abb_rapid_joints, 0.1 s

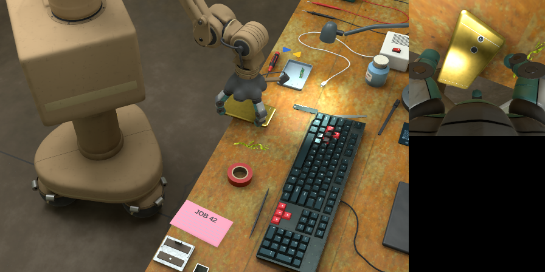R joints 54 53 144 -4 89 81, 365 -486 36, -5 -5 -100, -71 -71 6, 109, tips 0 -75 119, 52 30 119, -51 30 120. Torso joints 59. Camera -65 -1401 1080, 21 62 -75, 94 -35 -2
MoveAbsJ [54.1,52.9,144.0,-3.7,89.3,80.9], vmax, fine, tool0;
g_MoveTo 108.5;
Set_thumb [0.0,-75.0,119.4];
Set_index [51.6,29.8,119.4];
Set_middle [-51.4,29.7,119.7];
Set_torso [59.4];

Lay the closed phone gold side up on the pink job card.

MoveAbsJ [54.3,52.2,143.6,-3.1,89.2,78.9], vmax, fine, tool0;
g_MoveTo 108.2;
Set_thumb [0.0,-75.7,119.4];
Set_index [50.8,29.4,119.5];
Set_middle [-50.6,29.5,119.4];
